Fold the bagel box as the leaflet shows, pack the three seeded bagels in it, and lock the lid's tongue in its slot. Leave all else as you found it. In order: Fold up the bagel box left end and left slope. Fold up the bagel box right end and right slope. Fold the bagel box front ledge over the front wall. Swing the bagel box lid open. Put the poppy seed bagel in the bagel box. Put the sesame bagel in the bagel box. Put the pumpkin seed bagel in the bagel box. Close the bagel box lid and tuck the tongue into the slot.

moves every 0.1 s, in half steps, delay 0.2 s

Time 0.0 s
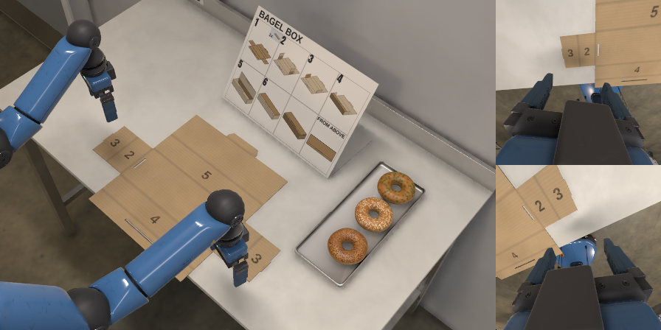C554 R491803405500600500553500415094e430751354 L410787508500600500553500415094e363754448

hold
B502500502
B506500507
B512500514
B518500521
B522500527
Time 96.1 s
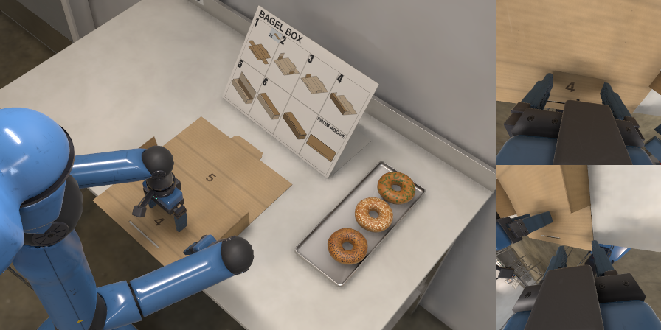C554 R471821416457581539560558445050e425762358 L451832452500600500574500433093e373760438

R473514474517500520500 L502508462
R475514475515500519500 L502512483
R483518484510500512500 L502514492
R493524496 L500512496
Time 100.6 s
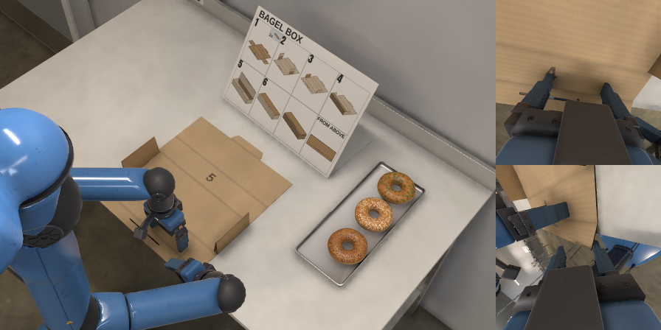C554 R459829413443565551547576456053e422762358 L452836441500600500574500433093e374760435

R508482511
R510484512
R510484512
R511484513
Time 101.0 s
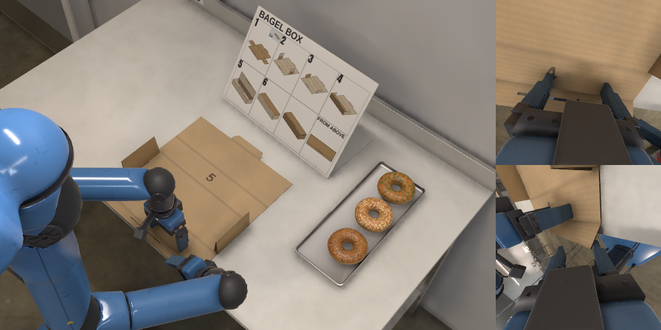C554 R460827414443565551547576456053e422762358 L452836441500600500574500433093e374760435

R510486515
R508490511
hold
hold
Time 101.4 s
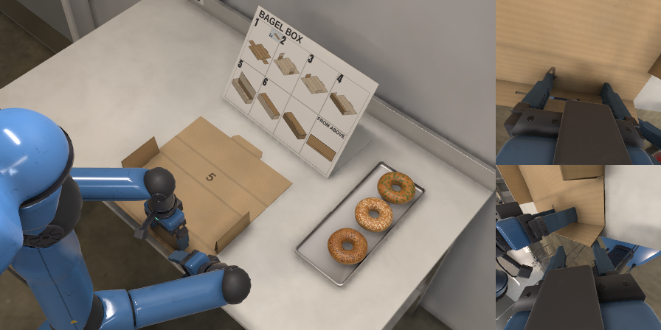C554 R462825416443565551547576456053e424762359 L452836441500600500575500433093e374759435

hold
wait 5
R496502498
R491510491
R490516490
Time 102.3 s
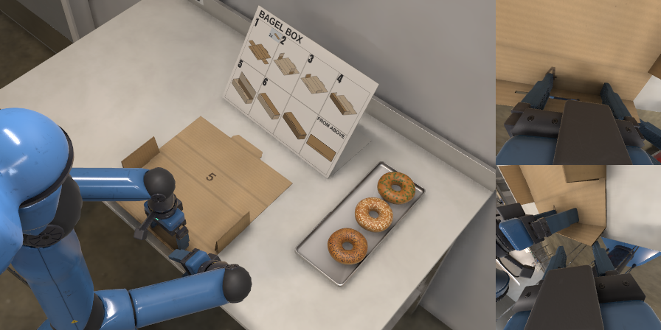C554 R462824416443564551547576456052e424762359 L452836441500600500575500433093e374760435

R491518491
R492522494
R494522494
hold
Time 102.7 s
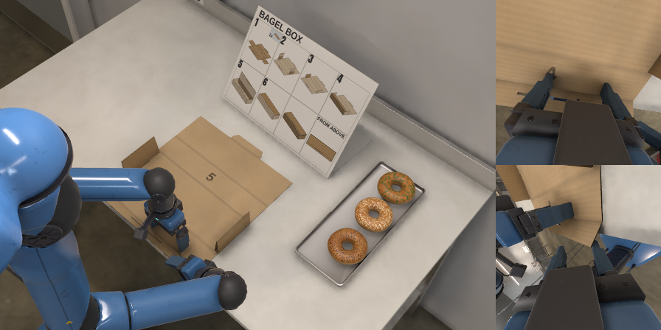C554 R459828413443564551547577456051e422762358 L452836441501600500575500433093e374759435

R500504500
hold
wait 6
L496494498
L501476503
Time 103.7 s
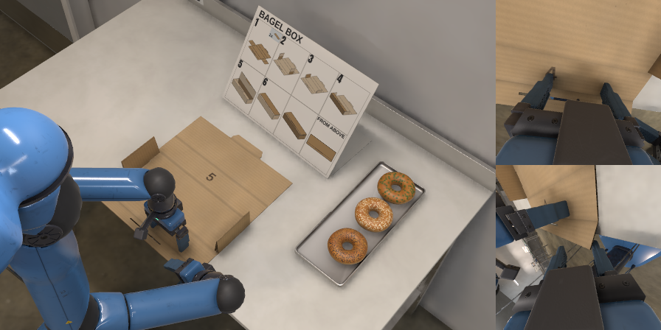C554 R458830413443564551548577457050e422762358 L452836441500600500575500433093e374759435

L524472524496500503500
L540482544495500504500
R500500500 L547488552493500505500
L546490554493500505500
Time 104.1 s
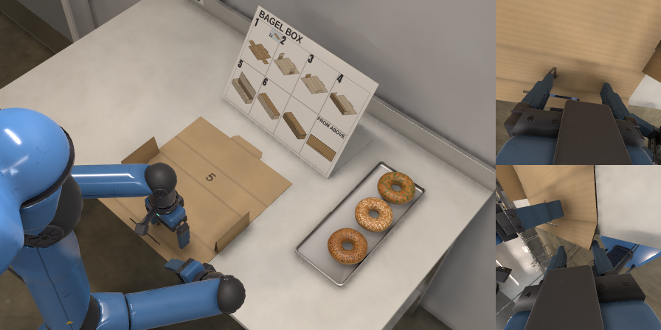C554 R459830413443564551548577457050e422762358 L454832443499600499574500433093e376759436

L543496548494500506500
L538504538495500504500
L535506537496500503500
L531506535496500503500
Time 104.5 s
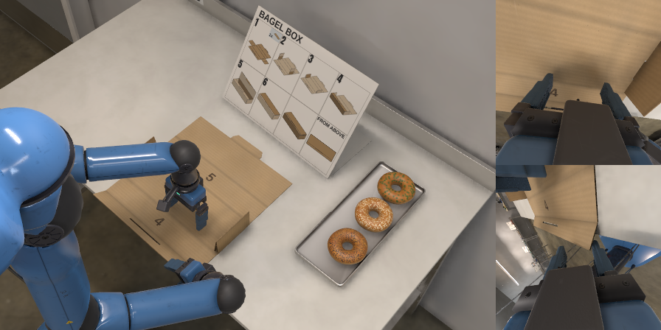C554 R459830413443564551548577457050e422762358 L464831454495600494574500433093e391753442

L531506535495500504500
L531506532
L520508522499500502500
L506512510
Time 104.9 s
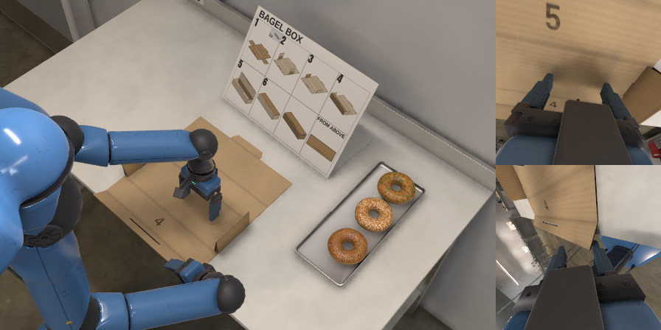C554 R459830413443564551548577457050e422762358 L471832462492599490574500433093e406743449

L504512505
L501510503e546444515
L499506502
L497506501
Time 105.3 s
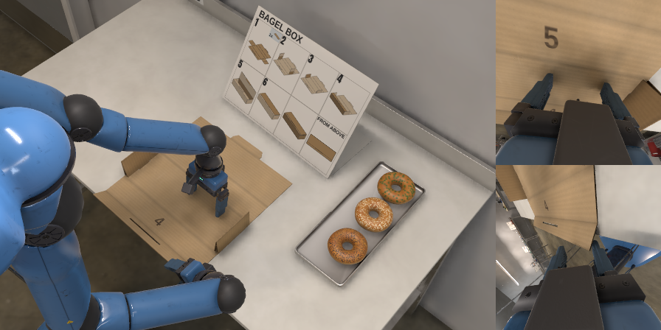C554 R459830413443564551548577457050e422762358 L474835466491599489574500433093e416732453

L498504499
R500500500
hold
hold
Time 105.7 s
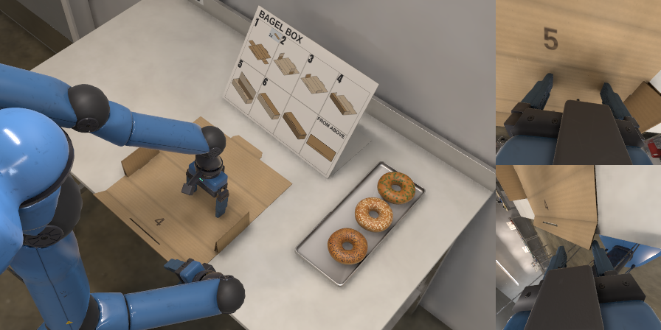C554 R458830413443564551548577457050e422762358 L474835466491599490574500433093e419728454

hold
hold
hold
R500500500
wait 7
Le504496502
Le513484505
hold
Le515480506
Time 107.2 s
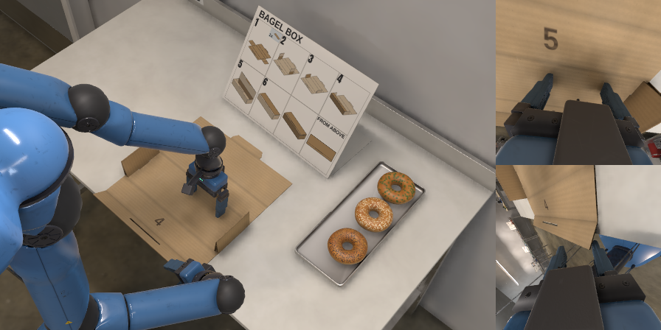C554 R458830412443564551548577457050e422762358 L474835466491599490574500433093e420727454

hold
Le506494501
hold
hold
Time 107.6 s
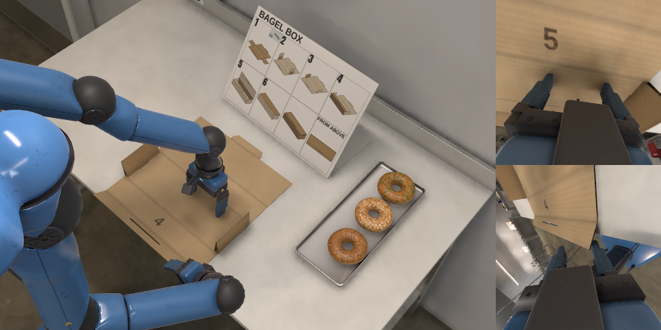C554 R458830412443564551548577457050e421763358 L474835466491599490574500433093e424723455

hold
R501496503
R503488506
R504480509
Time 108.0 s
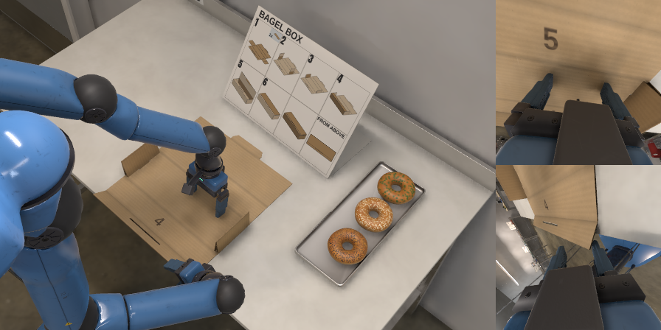C554 R458830413443564551548577457050e421763358 L474835466491599490574500433093e424722455

R506472510
R509470514
R512470516
R516470517
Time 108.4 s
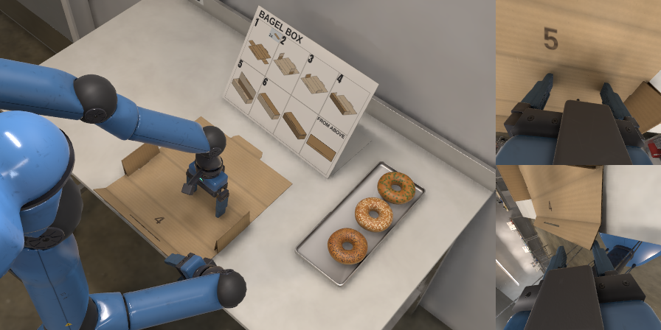C554 R459825414443565551548576456051e421763358 L474835466491599490574500433093e424722455

R516470517
R517468523
R520464526
R522462532
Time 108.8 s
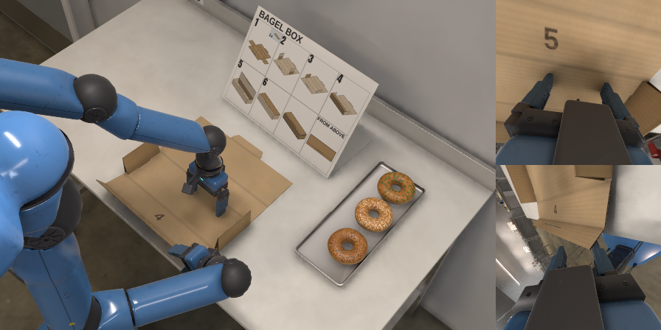C554 R462818417443565551547576456051e423763358 L475835466491599490574500433093e424722455

R520466535
R514478525
hold
hold
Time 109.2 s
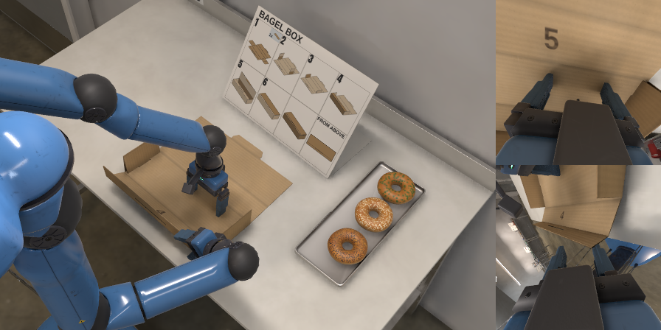C554 R466811423443565551548576456051e427764359 L475835466491599490574500433093e424722456

hold
hold
R504498509
R511488522
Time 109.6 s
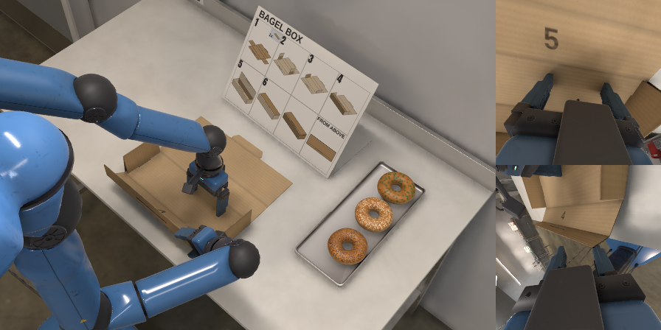C554 R466810423443565551547576456051e427764360 L475835466491599490574500433093e424722455

R520478535
R528480542
R530488541
R530494538
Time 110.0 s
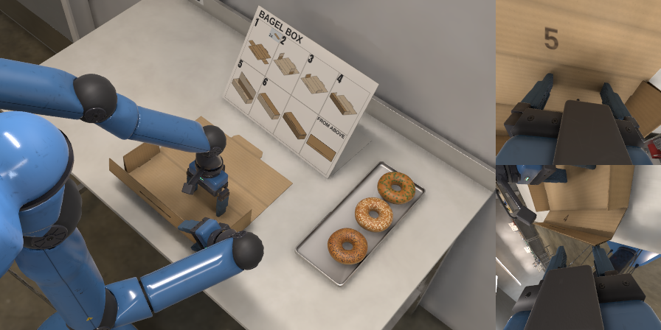C554 R468807427443565551548576456051e430764361 L475835466491599490574500433093e424722455

R530496538
R530502534
R527506530
R522510523
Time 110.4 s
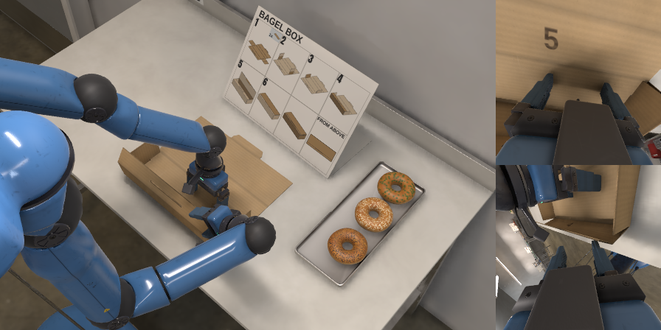C554 R475806435443565551547576456051e438764365 L475835466491599490574500433093e424722455

R515512515
R510516512
R507516508
R503512504
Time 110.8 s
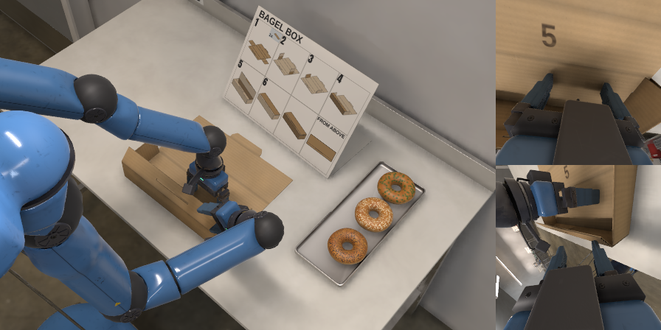C554 R478808439443564551547577456050e443763368 L475835466491599490574500433093e424722455

L496504498
hold
hold
R499510502
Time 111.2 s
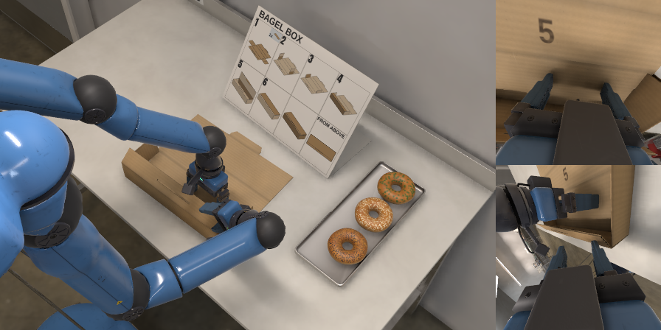C554 R479809440443564552548577457049e444763369 L475835466491599490574500433094e424722455

R499512502
R499514502
R497516501
R497516501
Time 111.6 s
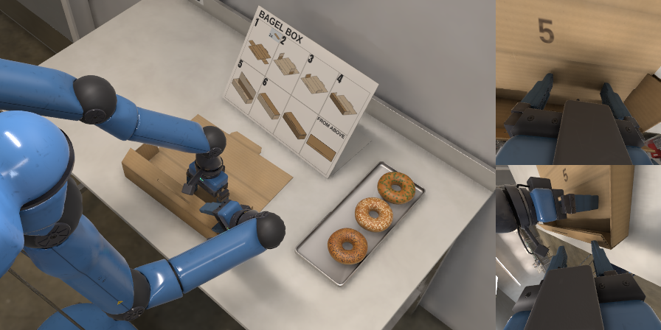C554 R479810440444564552548577457049e444763369 L475835466491599490574500433094e424723455

R496516500
R492514502
R489512508
R487510511
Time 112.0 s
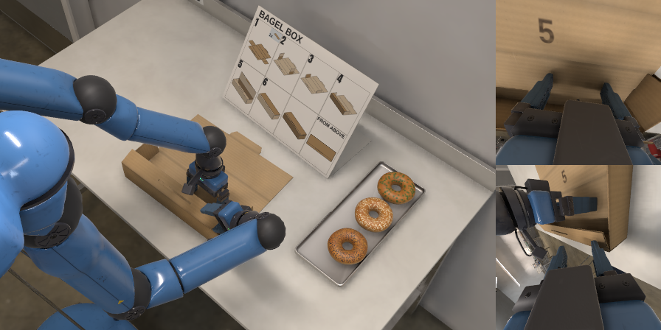C554 R480811441444564552548576457049e445762370 L475835466491599490574500433094e424723455

R485510515
R487508516
R489508517
R489508517
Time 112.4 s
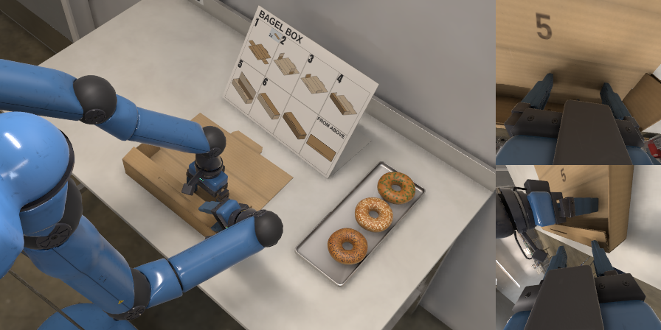C554 R478812442444565552548576456050e445763370 L474835466491599490574500433093e424722455

R491506518
R491506518
R491508518
R492508519
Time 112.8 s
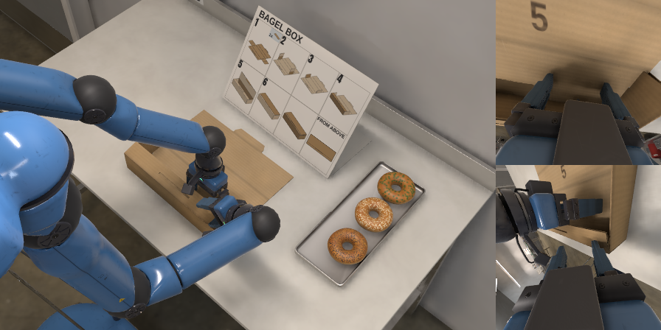C554 R477812445444565551548576456050e445762370 L474835466491599490574500433093e424723455

R492506519
hold
hold
R497506505
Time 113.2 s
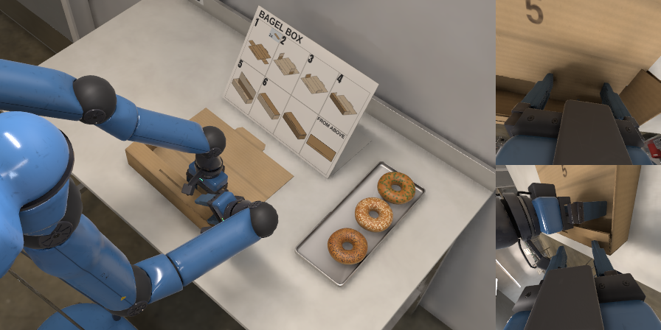C554 R476812447444565551548576456050e445762371 L474835466491599490574500433093e424723455

hold
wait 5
R496500503504500502500
R496496498506500506500
R496496495505500507500
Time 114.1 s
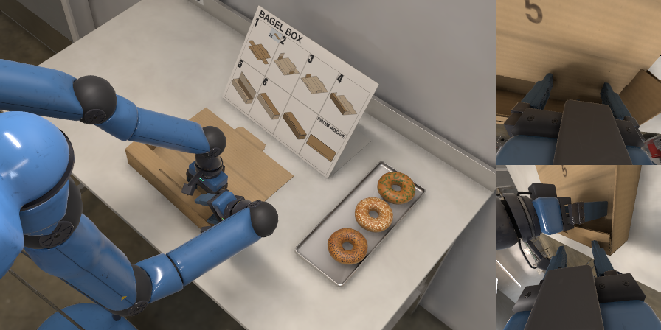C554 R476812447444565551548576456050e445762371 L474835466491599490574500433093e424723455

R497496494505500507500
R497492494507500508500
R498490495509500509500
R500488496507498508500
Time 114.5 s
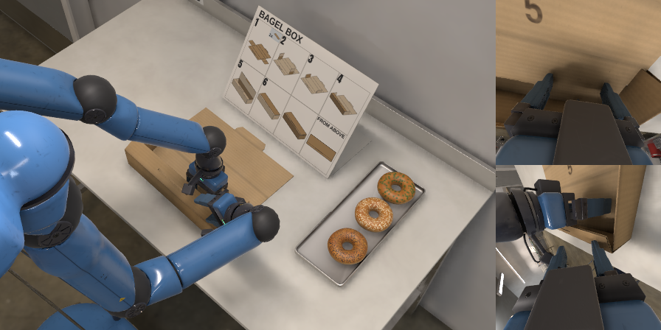C554 R475810446441560554544580460050e445762371 L474835466491599490574500433093e424722455

R503488499505498507500
R504490505504500505500
R506492506
R506494506
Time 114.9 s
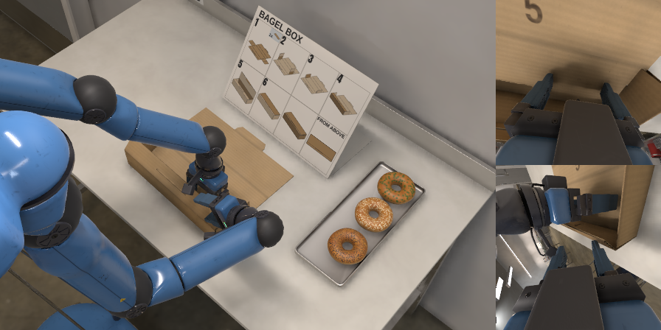C554 R475807446437554557540584464050e445762370 L474835466491599490574500433093e424723455

R506494506
R504494505
R505494503
R505496503
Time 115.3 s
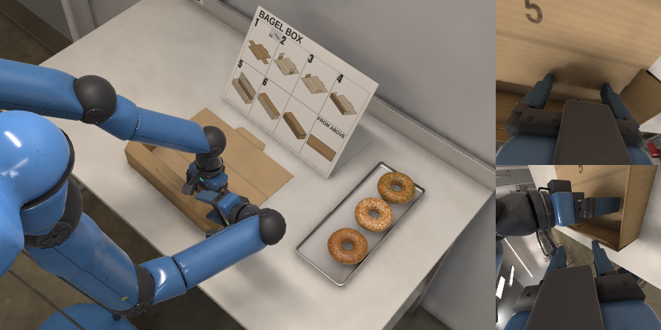C554 R476805447437553557539585464050e446762371 L474835466491599490574500433093e424723455

hold
hold
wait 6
R502506501
R503512504
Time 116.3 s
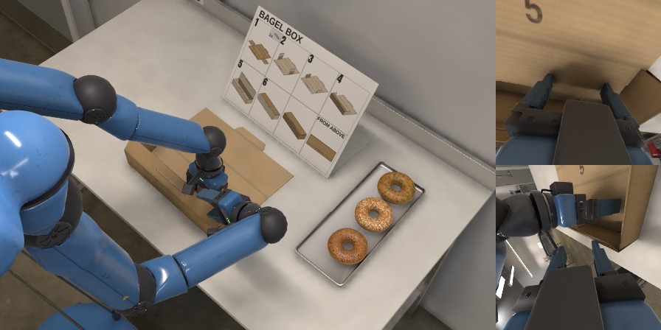C554 R477805447437553557539585464050e447762371 L474835466491599490574500433094e424723455

R504516505
R504520502
R500522500
R496522495
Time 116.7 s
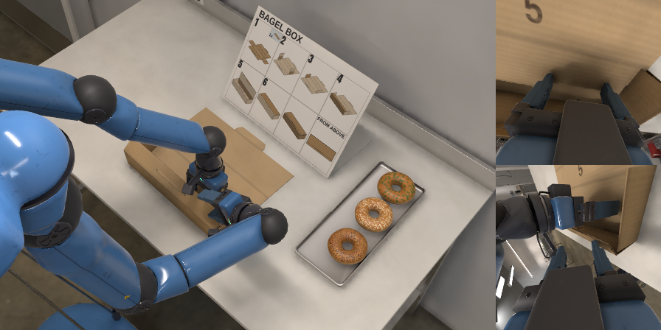C554 R477806447437553557540585465050e448762372 L474835466491599490574500433093e424723455

R491518491
R489514487
R485512485
R483510484
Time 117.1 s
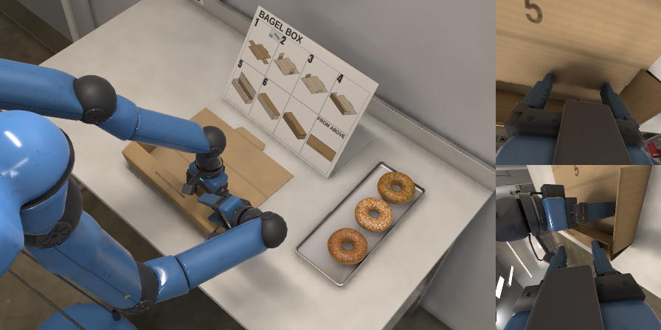C554 R477810447437553557540585465049e448762372 L474835466491599490574500433093e424723455

R482508483
R483506484
R485508485
R485508485
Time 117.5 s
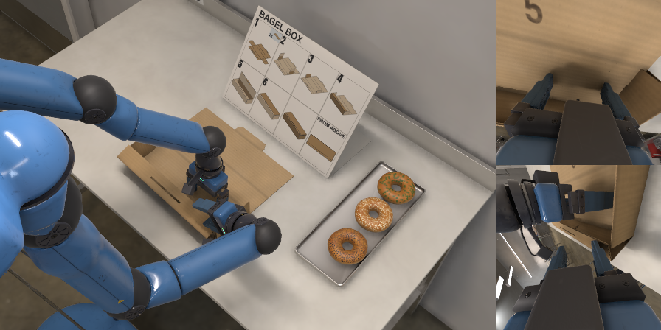C554 R474811444438553557540585465049e444763369 L474835466491599490574500433093e424723455

R488510489
R491514491
R494520494
R496522498
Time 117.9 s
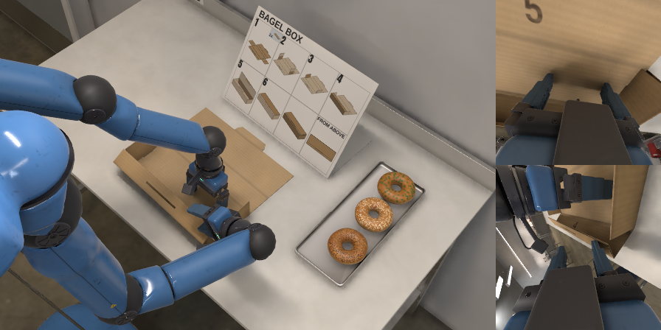C554 R471812441438553557540585465049e441763367 L474835466491599490574500433093e424723455

hold
R500506500
hold
hold
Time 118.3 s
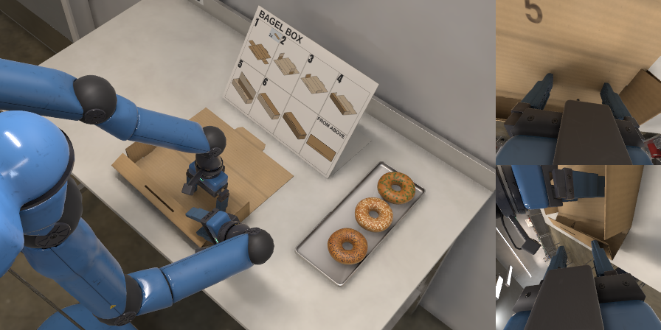C554 R470815440437553557540585465050e441763367 L474835466491599490574500433093e424723455

hold
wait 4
R498512499
R496520498
R495524497
